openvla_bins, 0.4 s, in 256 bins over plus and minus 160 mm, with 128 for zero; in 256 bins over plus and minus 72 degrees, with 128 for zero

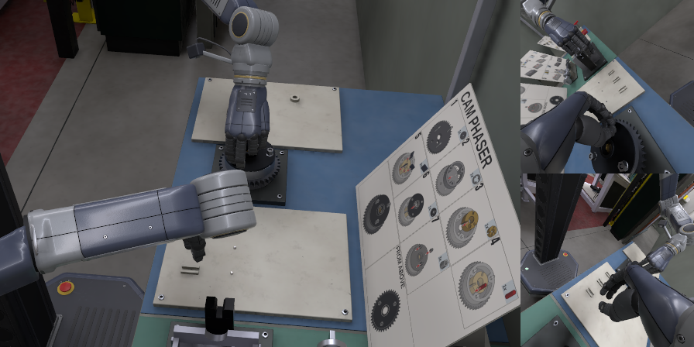R -96 111 877, -4 72 69, -28 -67 69, 10, tips 15 35 125, 23 59 125, 6 60 125, -10 40 66, -21 39 60. L -42 -32 1096, -4 72 69, 7 -69 72, 0, tips 18 -39 124, 23 -51 124, 6 -56 126, -10 -40 58, -21 -40 53. Base. Camera 802, 4 -72 -69

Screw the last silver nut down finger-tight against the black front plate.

128 128 128 128 128 128 28 128 128 128 128 128 128 128 128 128 128 128 128 128 128 128 128 128 128 125 187 184 0 127 128 128 128 128 128 128 128 128 128 127 127 128 127 127 128 128 128
